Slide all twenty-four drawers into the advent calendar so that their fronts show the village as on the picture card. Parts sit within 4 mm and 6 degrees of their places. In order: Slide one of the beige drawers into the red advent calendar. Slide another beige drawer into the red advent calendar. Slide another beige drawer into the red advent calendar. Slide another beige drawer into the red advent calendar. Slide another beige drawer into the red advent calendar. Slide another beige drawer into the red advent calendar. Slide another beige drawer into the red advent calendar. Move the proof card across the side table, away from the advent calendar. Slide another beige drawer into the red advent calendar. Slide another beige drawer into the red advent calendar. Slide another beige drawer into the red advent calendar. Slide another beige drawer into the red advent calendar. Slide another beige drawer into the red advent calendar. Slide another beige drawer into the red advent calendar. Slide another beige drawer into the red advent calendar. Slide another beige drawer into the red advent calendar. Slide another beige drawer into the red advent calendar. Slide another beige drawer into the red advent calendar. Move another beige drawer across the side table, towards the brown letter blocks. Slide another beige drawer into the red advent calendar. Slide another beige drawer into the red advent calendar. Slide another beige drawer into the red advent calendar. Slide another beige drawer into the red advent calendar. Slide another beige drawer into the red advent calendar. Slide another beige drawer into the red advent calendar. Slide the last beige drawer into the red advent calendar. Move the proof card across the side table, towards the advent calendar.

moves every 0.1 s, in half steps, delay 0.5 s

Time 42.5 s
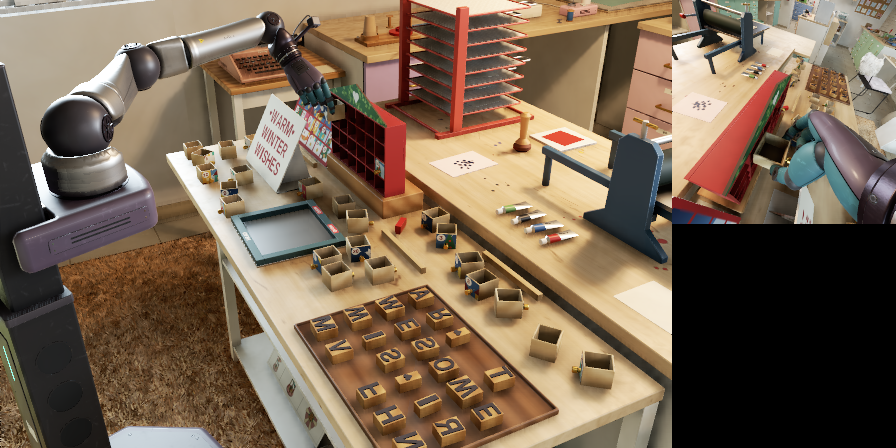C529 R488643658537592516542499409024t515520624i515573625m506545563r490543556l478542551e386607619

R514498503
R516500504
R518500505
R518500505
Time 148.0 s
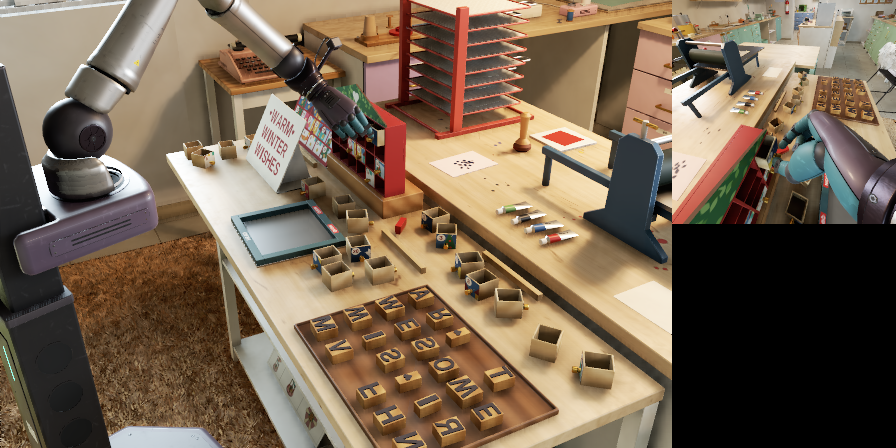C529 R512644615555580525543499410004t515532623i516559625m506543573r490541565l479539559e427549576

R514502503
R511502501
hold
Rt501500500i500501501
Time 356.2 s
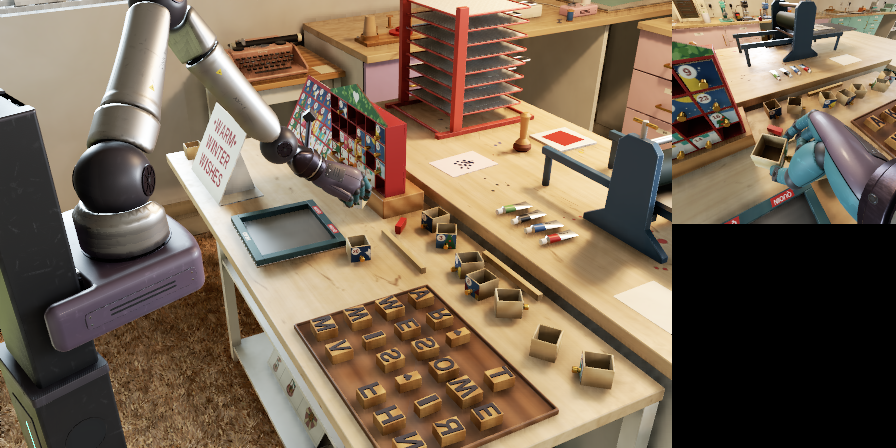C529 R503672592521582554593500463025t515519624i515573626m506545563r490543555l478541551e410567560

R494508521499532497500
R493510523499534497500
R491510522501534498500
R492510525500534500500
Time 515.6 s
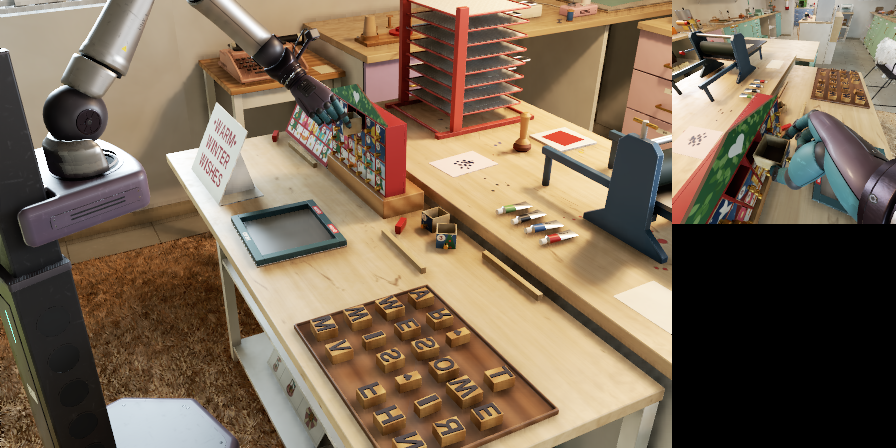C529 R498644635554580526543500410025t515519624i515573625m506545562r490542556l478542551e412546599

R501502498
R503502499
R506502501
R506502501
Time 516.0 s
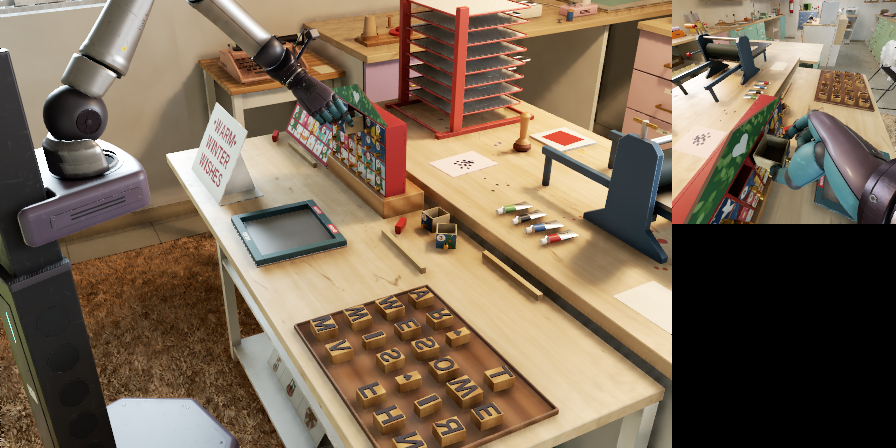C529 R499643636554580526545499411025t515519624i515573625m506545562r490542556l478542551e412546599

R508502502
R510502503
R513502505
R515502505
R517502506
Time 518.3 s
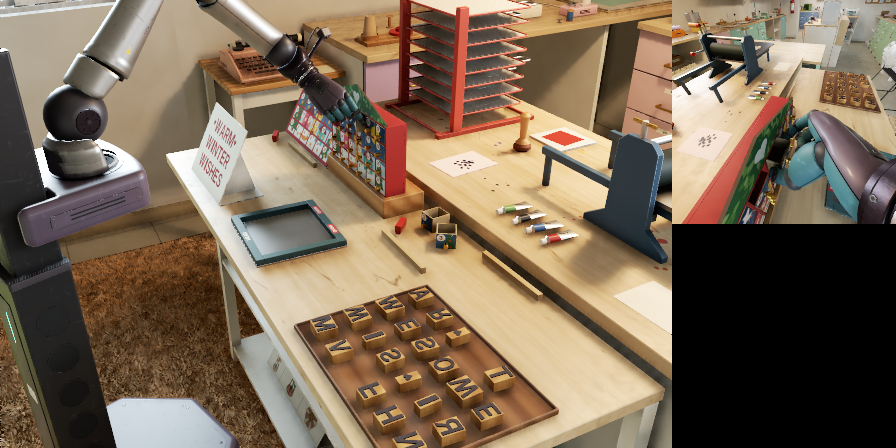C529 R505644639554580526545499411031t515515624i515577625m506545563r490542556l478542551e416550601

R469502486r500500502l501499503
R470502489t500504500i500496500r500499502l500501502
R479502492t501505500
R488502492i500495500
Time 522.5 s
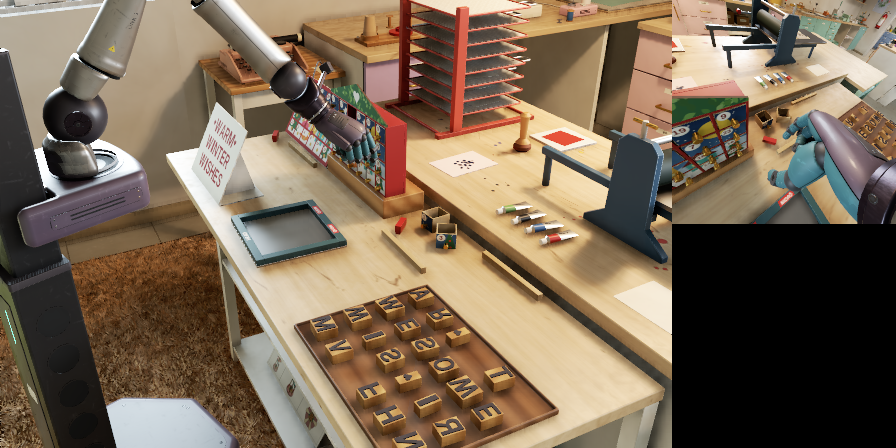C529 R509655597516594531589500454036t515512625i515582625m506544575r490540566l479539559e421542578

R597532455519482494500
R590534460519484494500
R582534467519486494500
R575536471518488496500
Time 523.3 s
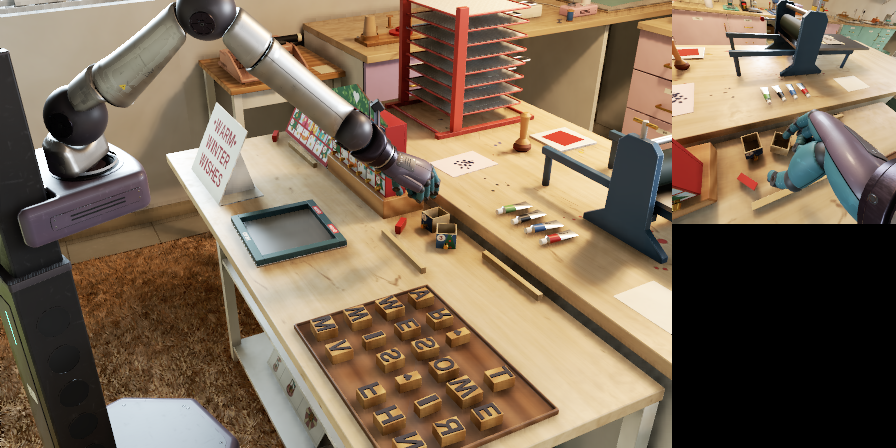C529 R540667579510587548598500479037t515511625i515583625m506544575r490540566l479539559e444566543

R521542495
R508536497
R501528498501500498500
hold
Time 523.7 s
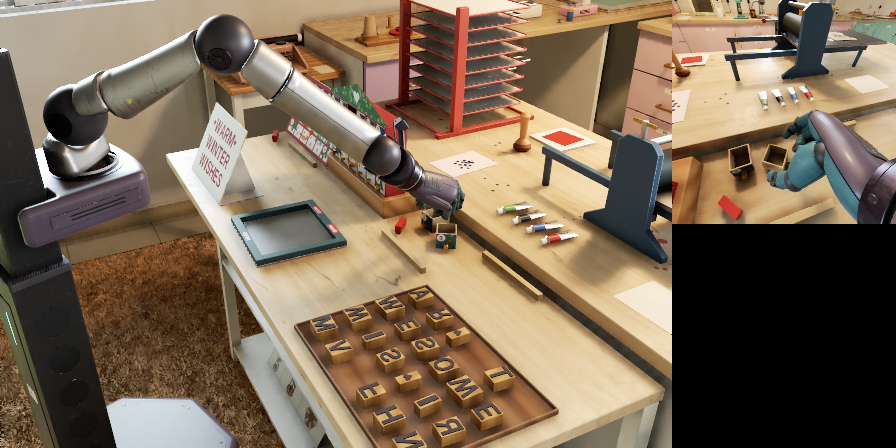C529 R551673575508583555599501484037t515511625i515583625m506544575r490540566l479539559e450579540

hold
hold
hold
hold
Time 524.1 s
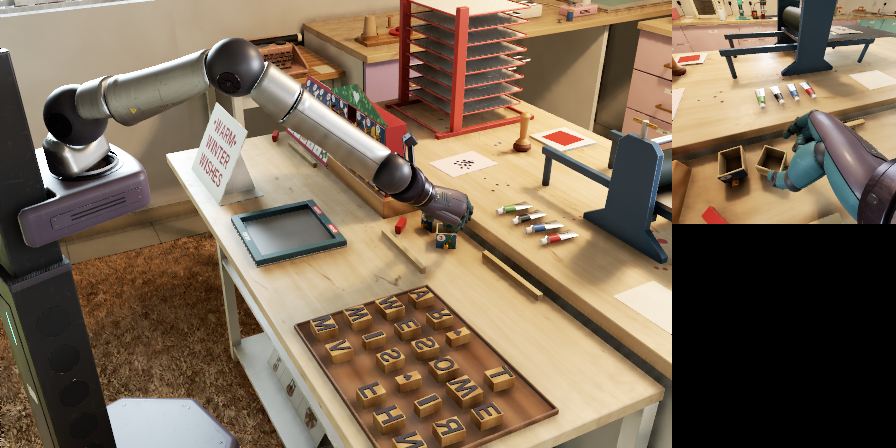C529 R554680575508582557599500485037t515511625i515583625m506544575r490540566l479539559e453587539

hold
R495500502
hold
hold
R497500501
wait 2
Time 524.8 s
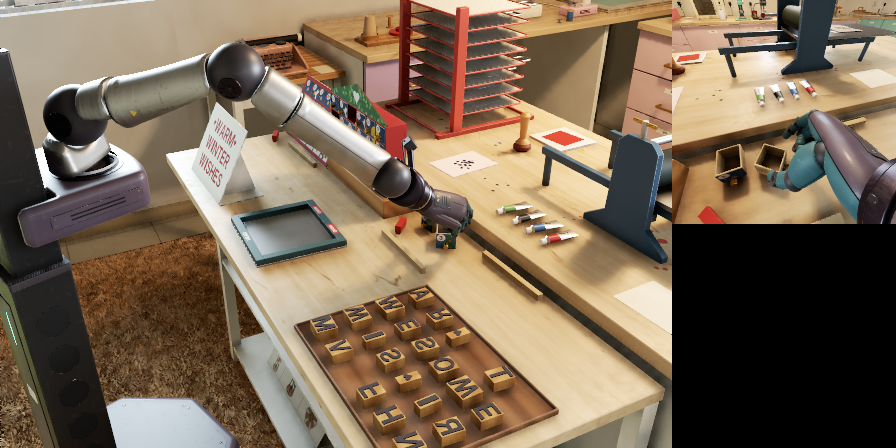C529 R554680575509582557599500485037t515511625i515583625m506544575r490540566l479539559e453588539

R495510502
R495520502e499502493
R493530501
R493534501
R493534501
R495532502
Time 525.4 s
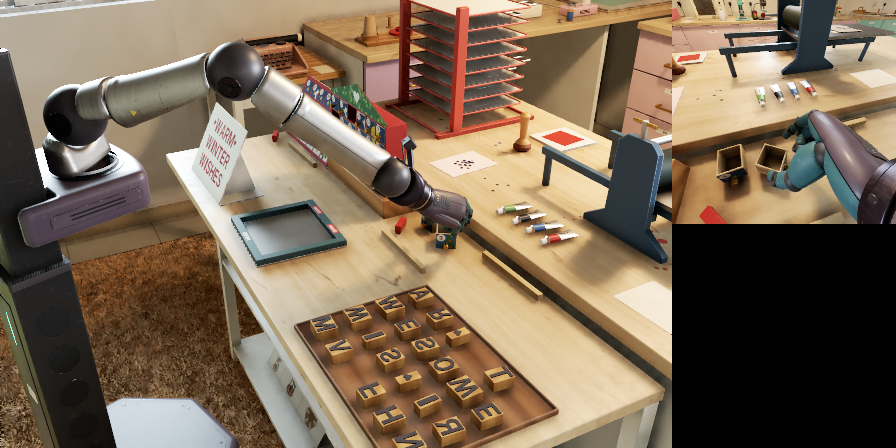C529 R553680575509582557599500485037t515511625i515583625m506544575r490540566l479539559e453587539

R497526501
R497522501
hold
hold
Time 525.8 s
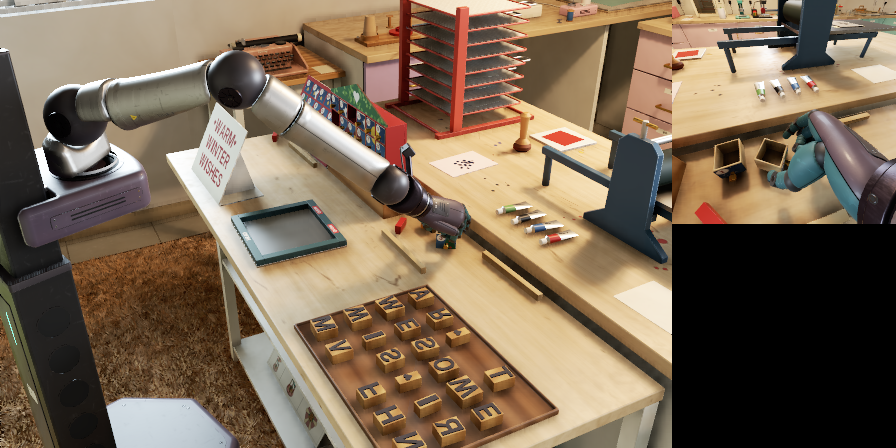C529 R553686575509582557599500485037t515511625i515583625m506544575r490540566l479539559e453592536

hold
R497502501
hold
hold
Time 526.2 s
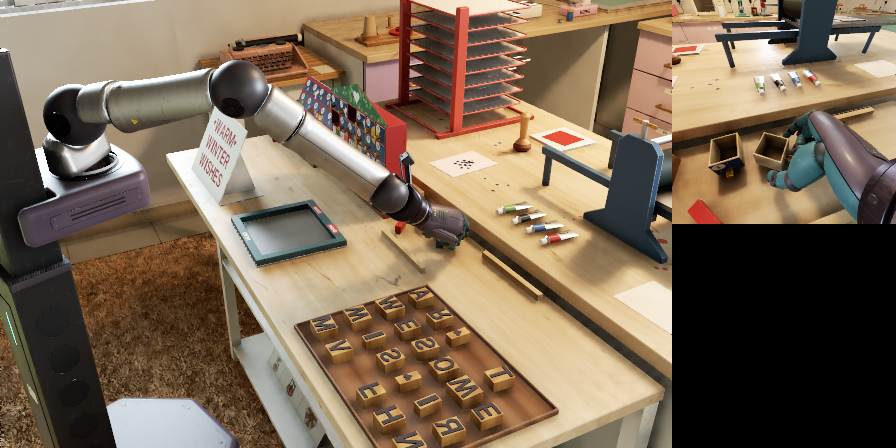C529 R553690575509582557599500485037t515511625i515583625m506544575r490540566l479539559e454595536

Rt500505500i500495500
hold
Ri500495500
Rt500504500i500495500
Rt500504500i500495500
Ri500495500
Rt500504500i500495500
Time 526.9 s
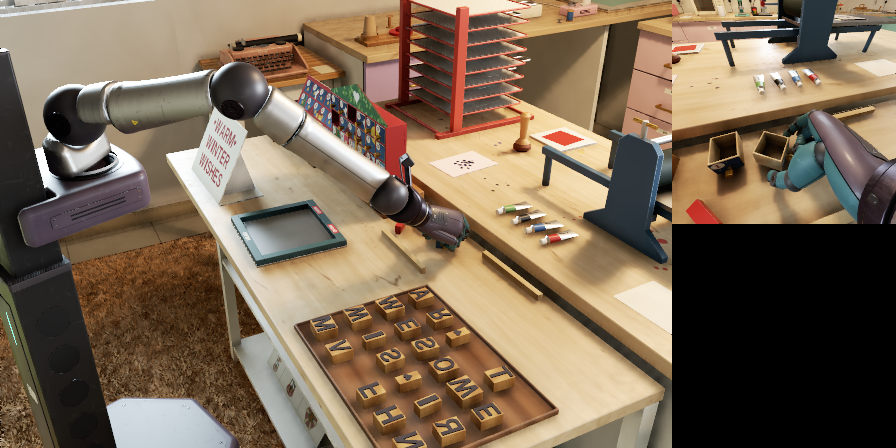C529 R553690576509582557599500485034t515513625i515580625m506544575r490540566l479539559e454595536

Rt500503499i500497499m500500499r500500499
Rt501507499i501493499m500500497r500500498l500500499
Rt501512498i502489498r500500497l500500497
Rt501511498m500500497r500500497
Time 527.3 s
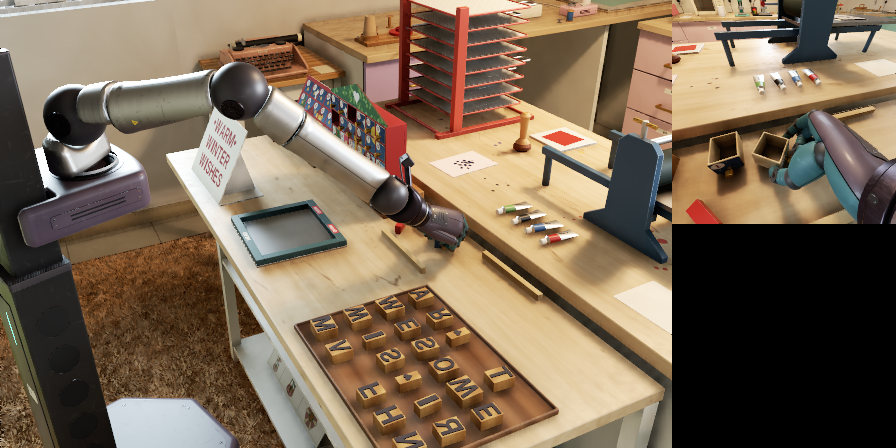C529 R553690575509582557599500485026t515518625i515574626m506543575r490540566l479539559e454595536

Rt501512498i501488498m500500497r500500497
Rm500500497r500500497l501500498
Rm500500497r500500497l501501498
Rm500500497r500500497l500501498
Rm500500497r500501497l500500498
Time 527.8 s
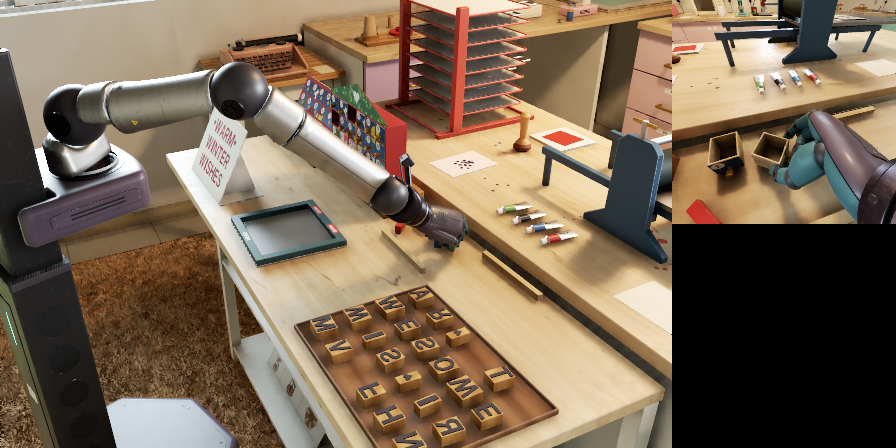C529 R553690576509582557599500485025t515519624i516573625m507544572r490540564l479539557e454595536

Rm500500497l500500498
Re499480515
Rm500500497r500501498l500501498e502476528
Re503472542
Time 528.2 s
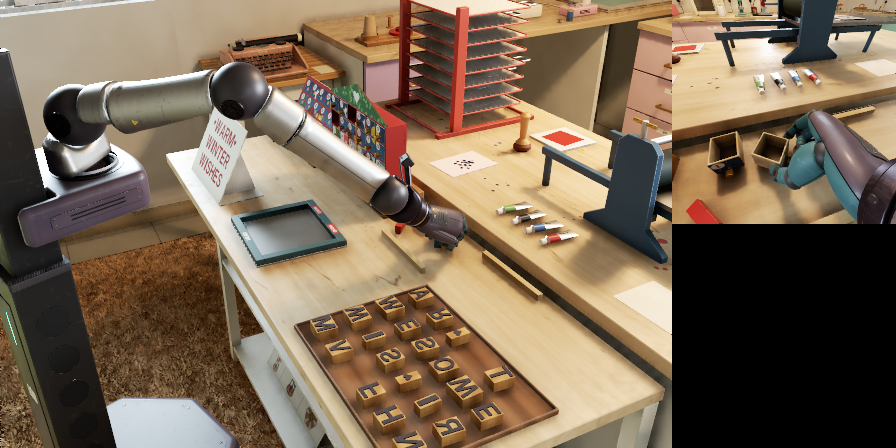C529 R553690576509582557599500485024t515519624i515573625m507544568r490540560l479540554e454595536

Re504470549
Rm500501499r500501499l500501499e503472555
R497500501e503474560
R497498501e502476562
R497486501
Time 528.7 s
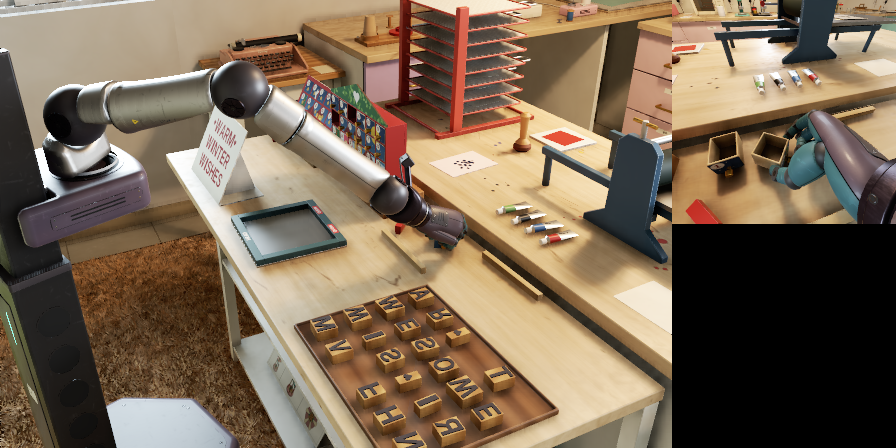C529 R553690575509582557599500485024t515519624i515573625m507544564r490541558l479541552e455594539

R496474500
R490458502500502500500
R482450504499504502500
R465446511495508504500
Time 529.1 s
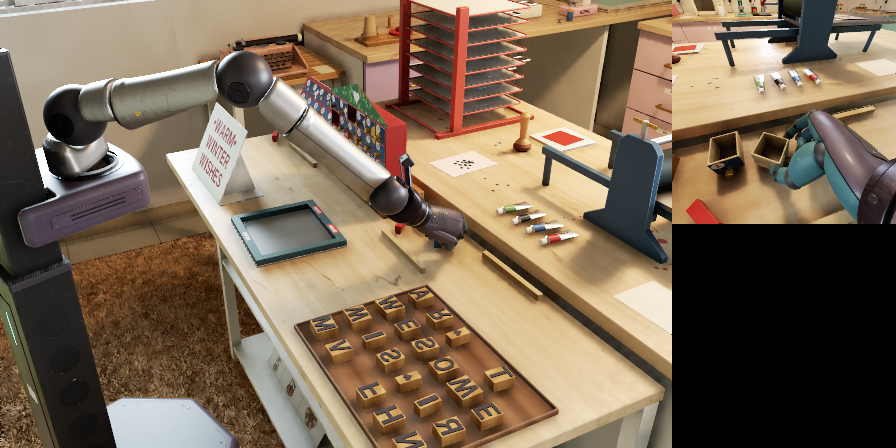C529 R553690576509582557599500485025t515519624i515573625m507545563r490542556l478542551e456592548

R447448516495512506500
R427454524493516510500
R411462529493518514500
R401472531492518516500
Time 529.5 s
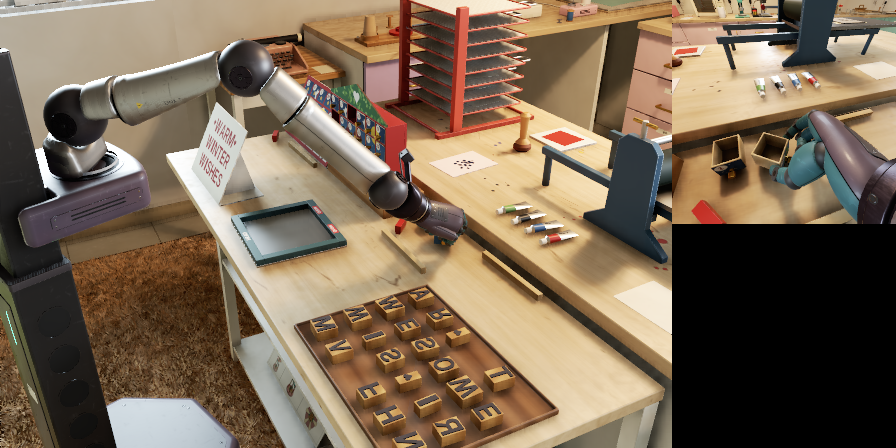C529 R552685576509582557599500484025t515519624i515573625m507545563r490542556l478542551e455586551

R396478528492518516500e442408526
R394484527492518516500
R392490531493518514500
R393494533493518514500
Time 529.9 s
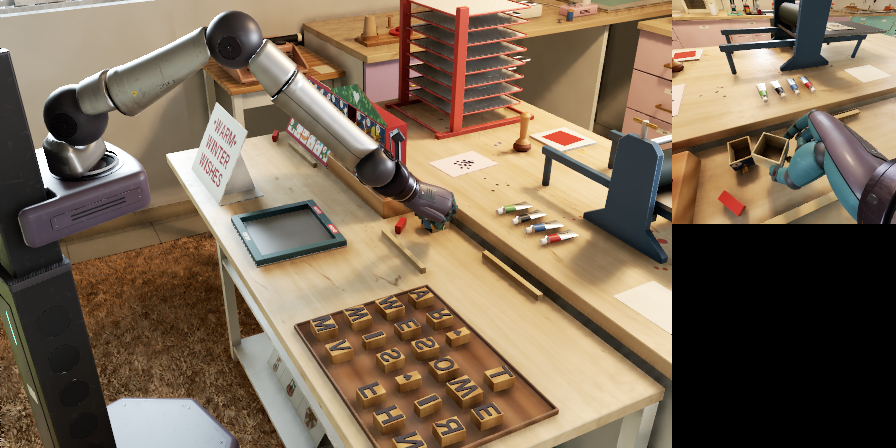C529 R544677578510584554597504477025t515519624i515573625m507545563r490542556l478542551e449571554

R392494537493520514500
R392492540495520515500
R392492540495520515500e435442527
R397492540497520514500
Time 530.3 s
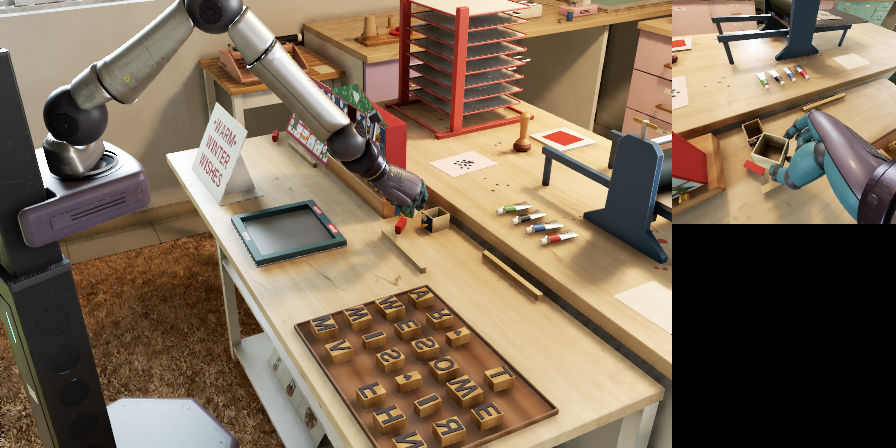C529 R528672583507587549593511466025t515519624i515573625m507545563r490542556l478542551e440559559

R398494542498520513500
R401492549498522513500e434454525
R402490551497522510500e433456522
R407490558499522506500
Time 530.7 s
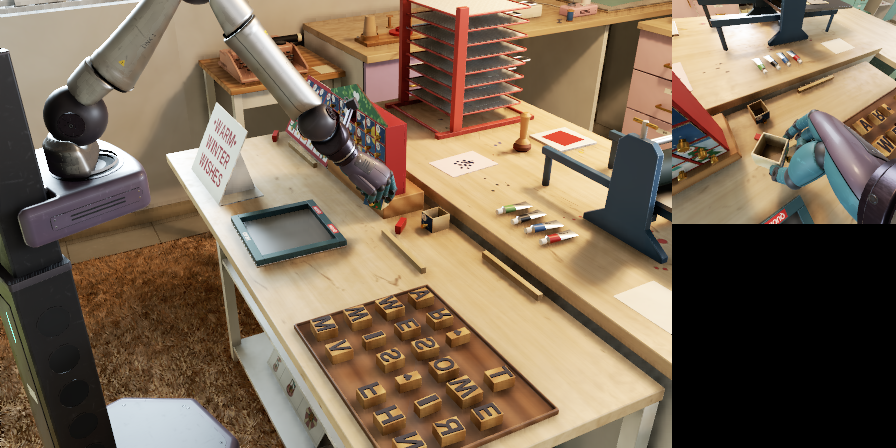C529 R511669589506589545587518455025t515519624i515573625m507545563r490542556l478542551e431549572

R412490563500522504500
R421490572502522501500
R428488576501524498500
R433488583500524496500e439484532
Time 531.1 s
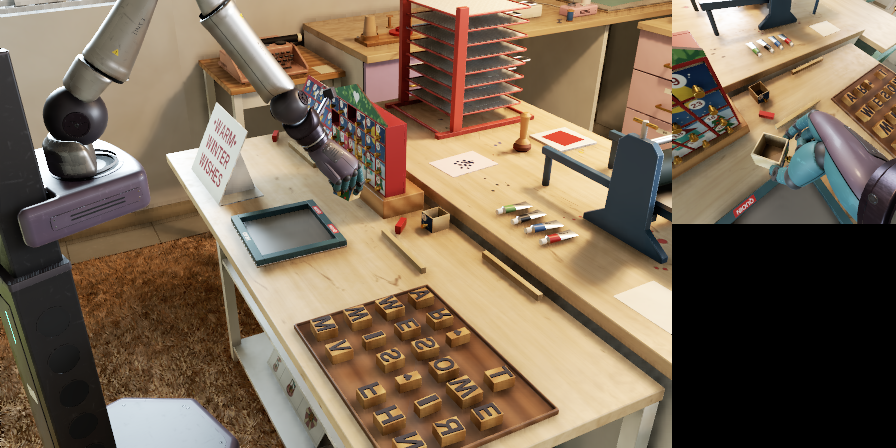C529 R495667597504590544580523444025t515519624i515573625m507545563r490542556l478542551e420543581

R442488587500524491500
R450488594499522488500
R462486597498522486500e457502536
R472486600497522483500
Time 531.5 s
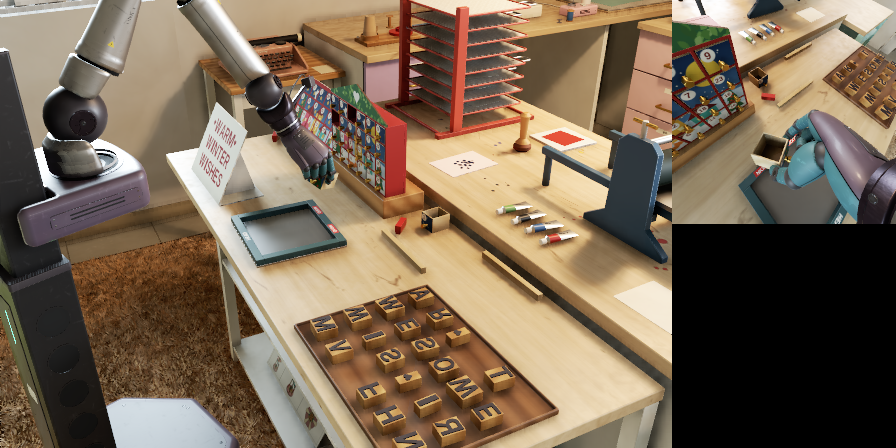C529 R481664608508590543571525434025t515519624i515573625m507545563r490542556l478542551e409539590

R481484603498522481500
R489482605497520479500
R495482603496520478500
R498486600496518478500
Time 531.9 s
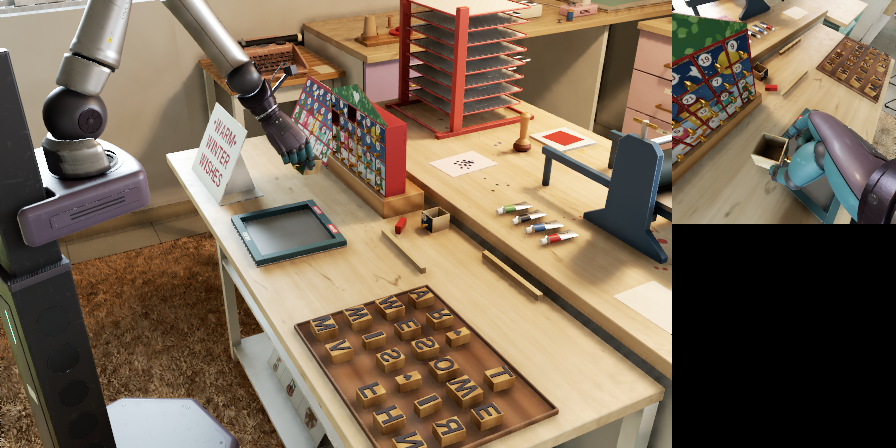C529 R472661624519590540563521425025t515519624i515573625m507545563r490542556l478542551e401540598

R503490596496516478500
R507494587497514480500e494542551
R512496578497514483500
R518496565497512487500
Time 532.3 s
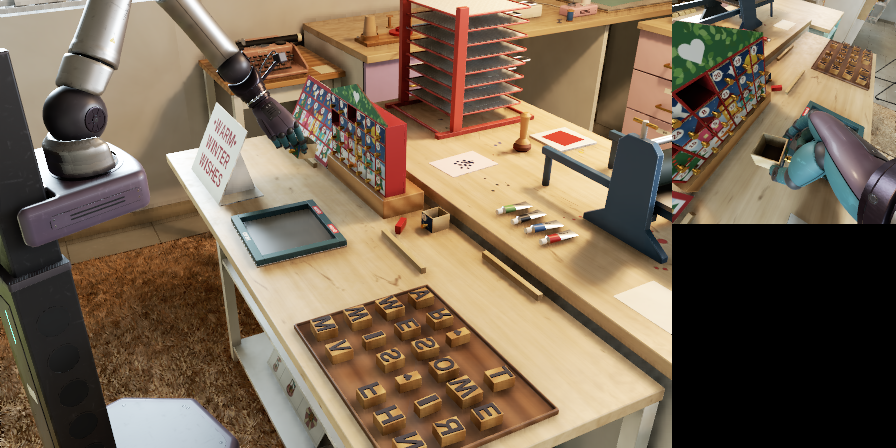C529 R470658641533587535554513417025t515519624i515573625m507545563r490542556l478542551e397545609

R526496556498508490500
R532496543499504493500
R534496531498502495500
R533498519t500511498r499501499
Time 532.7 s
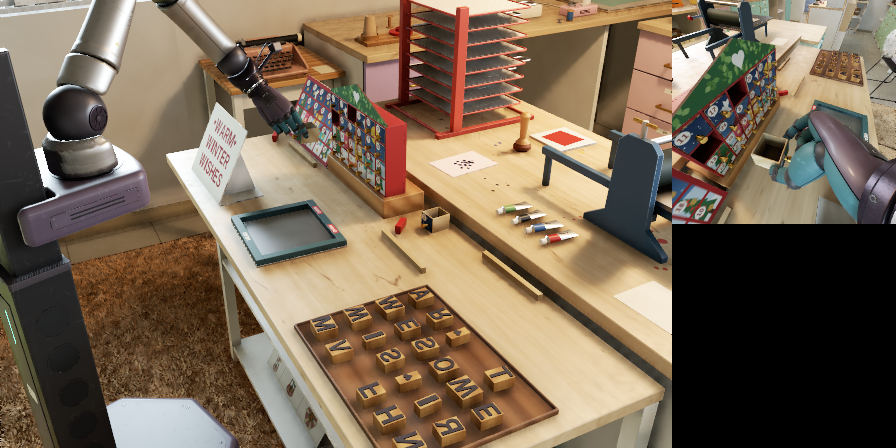C529 R472656657547583529547504412025t515519624i515573625m507545563r490542556l478542551e395553619

R529498510501500498500
R520500506
hold
hold
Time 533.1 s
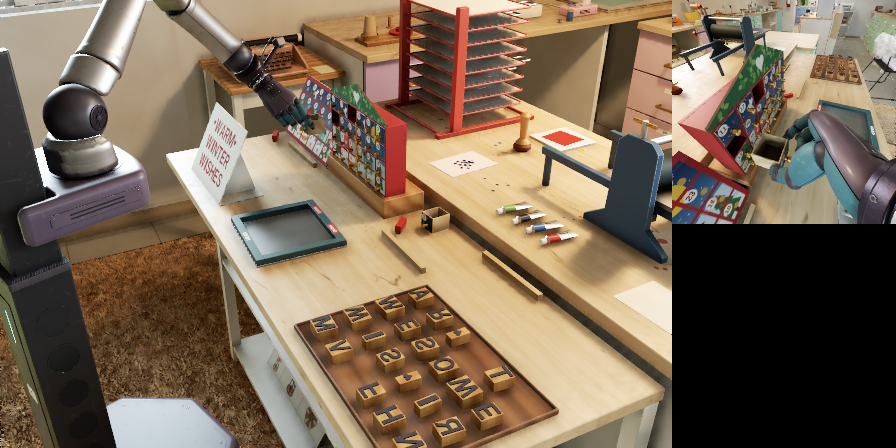C529 R476655667553581525543500410025t515519624i515573625m507545563r490542556l478542551e397560624

hold
hold
hold
R500502496
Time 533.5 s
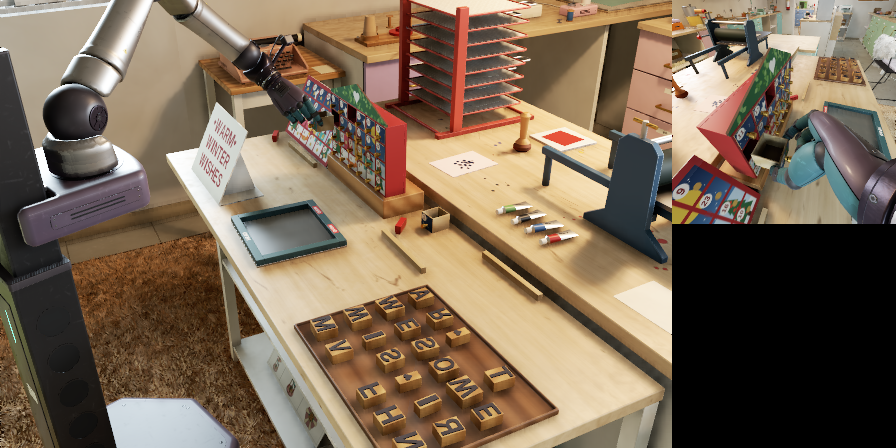C529 R481655669554581525543500409025t515519624i515573625m507545563r489543556l478542551e399562625

R501502494
hold
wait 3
R507500499501500498500
R513500502502498496500
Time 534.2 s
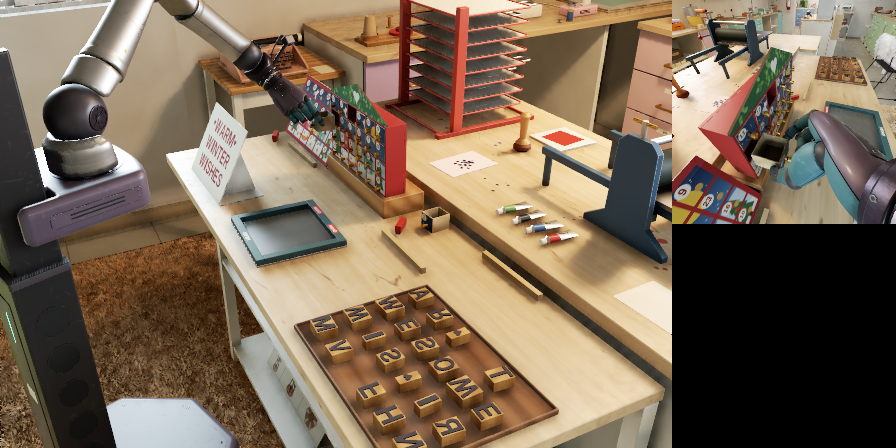C529 R481655669554581525543500410025t515519624i515573625m507545563r489543556l478542551e399562625

R513500502
R509500500502498496500
hold
hold
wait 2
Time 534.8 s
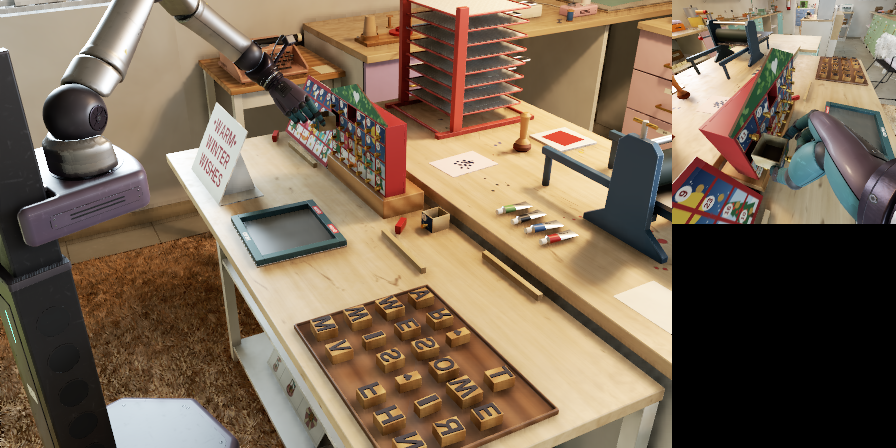C529 R482655669554580526543500410025t515519624i515573625m507545563r489543556l478542551e399562625

R500500496
R501500498
R503500499
R508500502
R511502501
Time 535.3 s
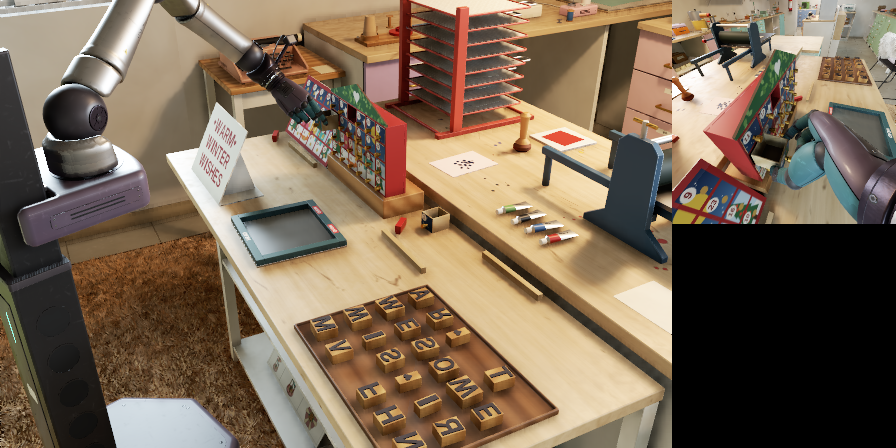C529 R483655669555579526544500410025t515519624i515573625m507545563r489543556l478542551e399562626

R516500504
R518500505502498501500
R521498506
R521500506
R520500506
R518500505
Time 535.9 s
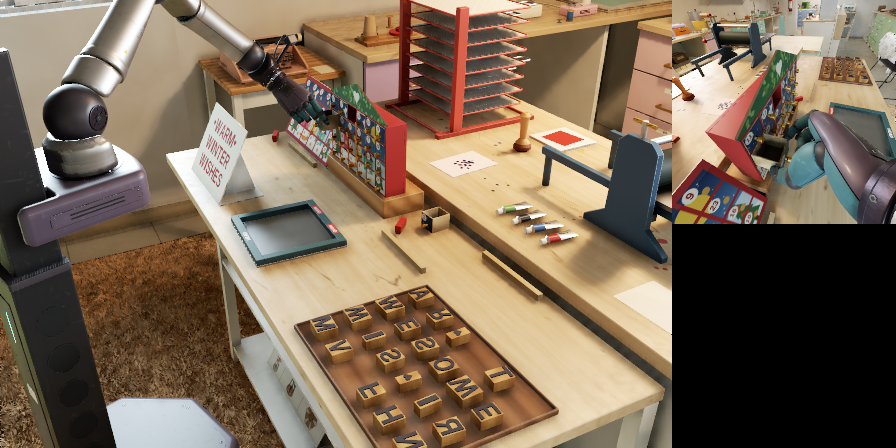C529 R484655670555579526544500410025t514519624i515573625m507545563r489543556l478542551e400563626

R513500502
hold
hold
Rt502512499
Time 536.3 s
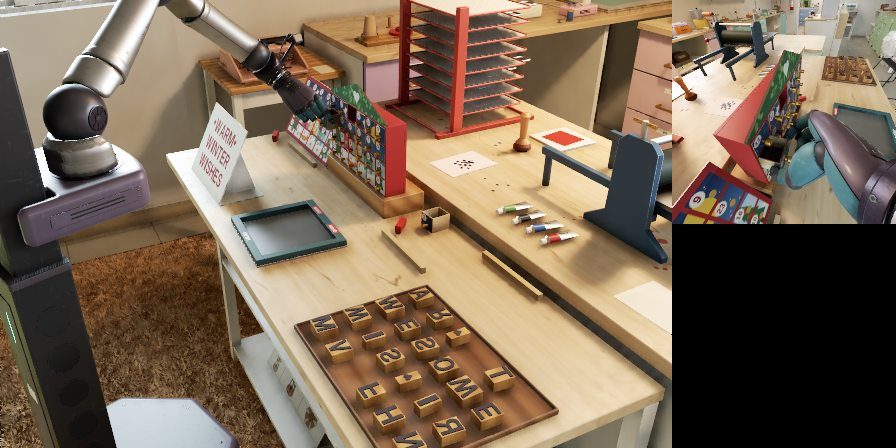C529 R488654671555579527544500410025t514519624i515573625m507545563r489543556l478542551e402565626

hold
hold
hold
Rt501510499i501492499
